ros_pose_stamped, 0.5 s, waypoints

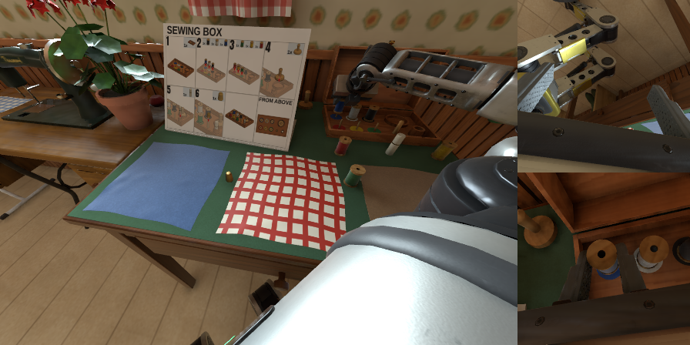R 422 -617 847, 50 -49 -71, -70 -71 0, 29. L 191 334 893, -8 -36 -93, 97 -23 0, 110. Base. Head -35 46. Camera 106 -46 1104, 57 -40 -72, -57 -82 0
right_pose: {position: {x: 0.4221, y: -0.6168, z: 0.8473}, orientation: {x: 0.856, y: -0.350, z: 0.353, w: 0.144}}
right_gripper: {position: 0.0292}
left_pose: {position: {x: 0.1908, y: 0.3340, z: 0.8932}, orientation: {x: 0.771, y: 0.607, z: -0.149, w: 0.119}}
left_gripper: {position: 0.1100}
base: {forward: 0.0000, left: 0.0000, turn_left: 0.000}
head: {pan: -0.612, tilt: 0.803}

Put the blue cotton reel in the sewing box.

right_pose: {position: {x: 0.4216, y: -0.6158, z: 0.8295}, orientation: {x: 0.855, y: -0.350, z: 0.353, w: 0.144}}
right_gripper: {position: 0.0257}
